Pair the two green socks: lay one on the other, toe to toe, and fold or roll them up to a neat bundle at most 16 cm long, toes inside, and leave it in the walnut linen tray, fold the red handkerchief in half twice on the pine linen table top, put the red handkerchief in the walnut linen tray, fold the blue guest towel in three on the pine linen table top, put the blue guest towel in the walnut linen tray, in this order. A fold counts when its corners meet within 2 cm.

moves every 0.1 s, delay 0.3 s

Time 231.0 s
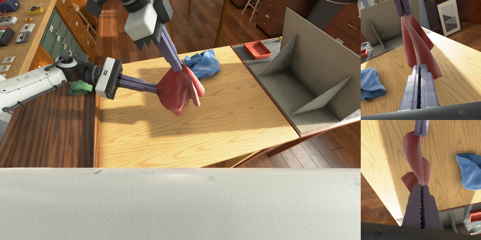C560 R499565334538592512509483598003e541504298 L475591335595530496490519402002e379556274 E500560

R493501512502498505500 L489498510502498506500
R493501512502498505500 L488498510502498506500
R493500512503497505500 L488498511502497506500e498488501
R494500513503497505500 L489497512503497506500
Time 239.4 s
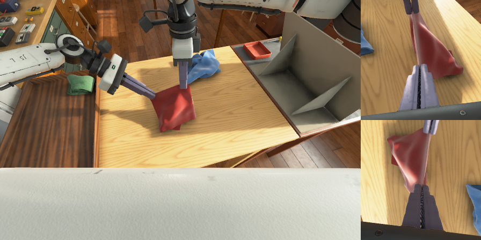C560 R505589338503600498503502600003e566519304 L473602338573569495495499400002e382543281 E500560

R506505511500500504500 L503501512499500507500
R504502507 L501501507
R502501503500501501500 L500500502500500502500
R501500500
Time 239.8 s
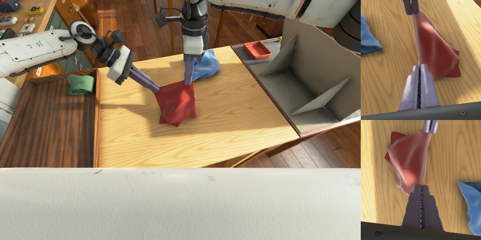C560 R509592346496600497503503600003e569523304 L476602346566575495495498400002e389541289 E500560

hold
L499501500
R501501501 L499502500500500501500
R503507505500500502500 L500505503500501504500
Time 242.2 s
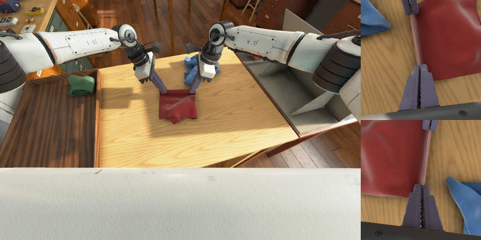C560 R515622360473596502503499600003e577543303 L481621359538593500495502400002e412541302 E500560

hold
L501500500
R500500500
hold
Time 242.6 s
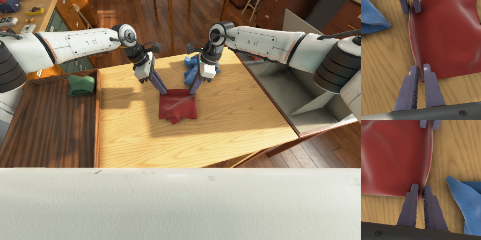C560 R516622359473596502503498600012e577543303 L480621359538593499495501400012e412541302 E500560

hold
R500500500500500500512 L500500500500500500512
hold
hold
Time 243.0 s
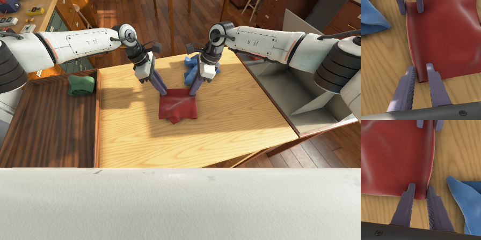C560 R516622359473596502504498600023e578543303 L481621359538593499495501400023e412541302 E500560

hold
R500499500 L500499500
R502495500 L499495499
R504489499 L496489498
R506483498 L494483496
R508479497 L492479494
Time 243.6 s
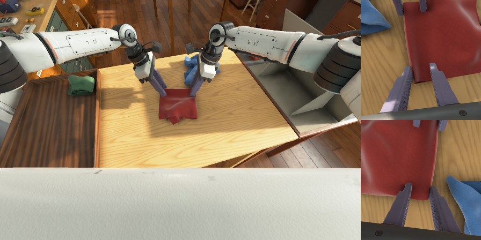C560 R516622359473596502504498600035e578543302 L481621359538593499495501400035e412541302 E500560

R508479496 L492480493
R506482494500499500500 L493484492500501500500
R504487492500495498500 L493489491500505502500
R503492489501491496500 L491493489501508503500
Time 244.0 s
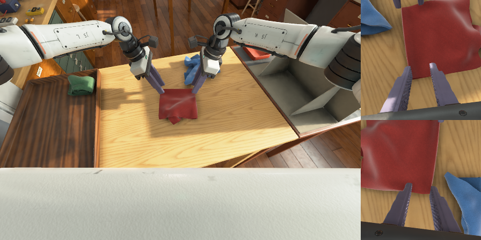C560 R518615359473596503504498600035e581539302 L478614358538593499495502400035e408537300 E500560

R502494485501489495500 L491495486501510503500
R502495481501488495500e502496500 L492496482501510503500e493491496
R502495477501488496500 L493497479501510503500
R503495474501489496500 L492496477500510504500
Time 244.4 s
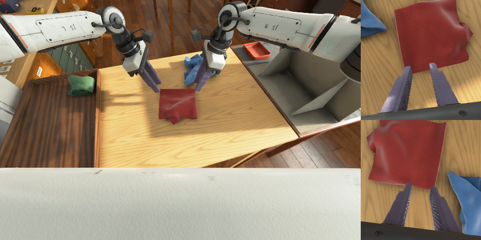C560 R520609355476597502496497600035e584536301 L475608354535594498488502401035e404534298 E500560

R503495472501489496500e509485496 L493496475500510504500
R502496470501488495500 L494497474501510503500
R502496469501488495500 L494498474501510503500
R502497469501489496500 L493499474500510504500
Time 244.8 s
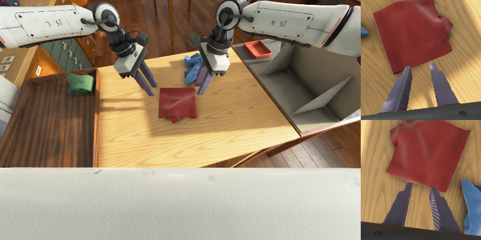C560 R521605346482598500479496598035e588532300 L471605345530595495473503404035e400528296 E500560

R502497471501489496500 L494499475500510504500
R502497473501489495500 L494498477501510503500
R501497475501489495500 L495498478501510503500
R501497477501489495500 L495498481500510503500
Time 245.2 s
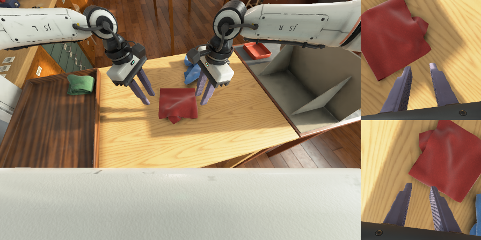C560 R521603334489599500462495592035e591527298 L469605334524597492459503409035e395526293 E500560

R502498481500488496500 L496498485500510504500
R501499486500489496500 L497499488500510503500
R500499492500494497500 L499500492500506502500
R500499497500498499500
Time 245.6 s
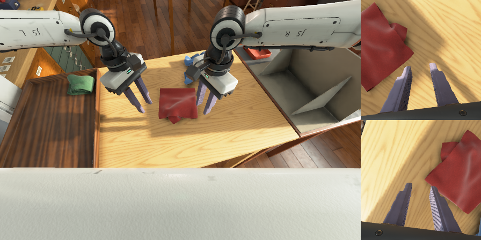C560 R522602323496600502447497585035e592524298 L466604324518598491446502416035e392525291 E500560

R500500500
hold
R499501500500501500500 L499500500
R494502501501506500500 L492500500500498500500
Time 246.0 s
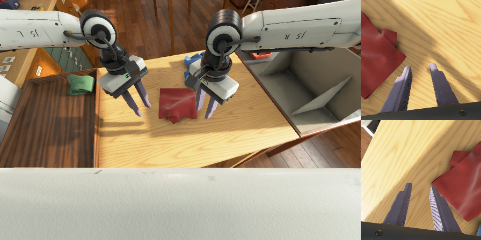C560 R522601319500600502438499578035e591523298 L466604321514598490438501422035e392524291 E500560

R489505502501512500500 L485500499500495500500
R485507502502514501500 L481500499500493500500
R483508502502515501500 L481500500500493500500
R480509503502515501500 L482500500500494500500
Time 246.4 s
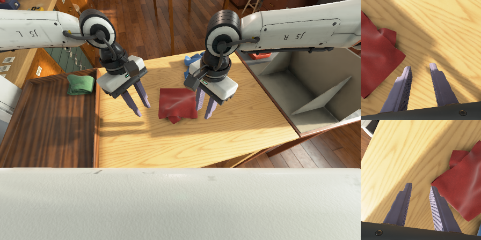C560 R521602319500600502441498581035e590524298 L464604321514598490439500421035e391524290 E500560

R478510505502515500503 L482500499500494500500
R477511504502514500500 L482500499500493500500e489497488
R477511503502514501500e477503506 L482500499500493500500
R478512503502515501495 L483500499500494500500
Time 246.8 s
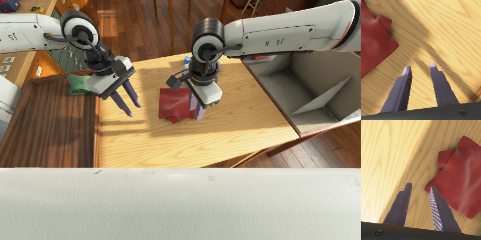C560 R514605320500600505460495592035e583525301 L456604320515598491447501415035e385525285 E500560

R479512503502515501500 L482500499500494500500
R481513502502514501500 L482501499500493500500
R484511501502514501500 L484500500500494501500
R488511500502515501500 L490500500
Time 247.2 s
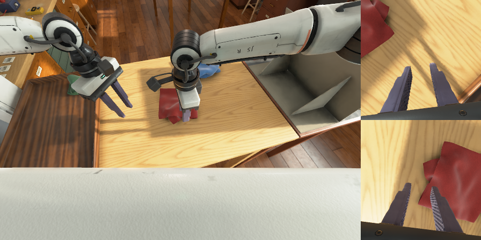C560 R504610321501600507482493598038e572528304 L449604320516598493456501410035e380524279 E500560

R492512501502514501500 L497500500500499500500
R495513501501508501500
R497514499
R498515500
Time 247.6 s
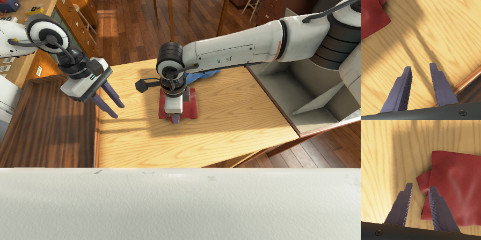C560 R497616321502600510504490599033e565531305 L442604320516599494463501407035e376525275 E500560

R499515500
R499513500
R498510499
R499507499500500500497
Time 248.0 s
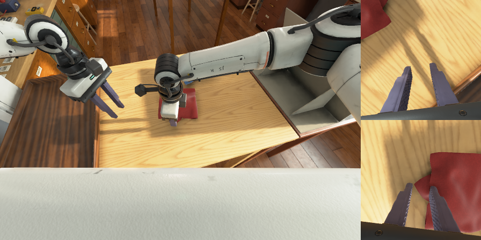C560 R495622320502599510511490599033e563535305 L442604320517598495463501407035e376525275 E500560

R499507499500500500490
R499507499500500500490
hold
R500506503501501500509
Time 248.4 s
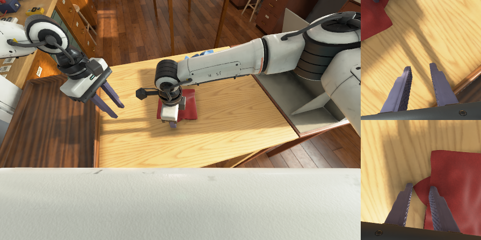C560 R495625321502599511511489599033e562536306 L442604320517598495463501407035e376525275 E500560

hold
hold
R500506503501500500500
R499507499
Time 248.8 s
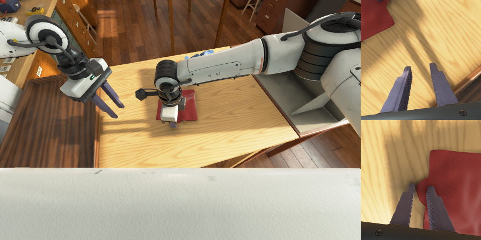C560 R495625320502600510511490599024e562537306 L442604320517598495463501407035e376525275 E500560

L499500502
hold
hold
hold
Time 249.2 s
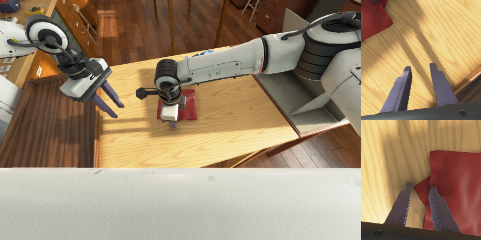C560 R495625321502599510511490599033e562536306 L442604320517598495463501407035e376525275 E500560

R499500498499496500500
R500493497498491500500
R500487498499490500500
R500486499499489500500
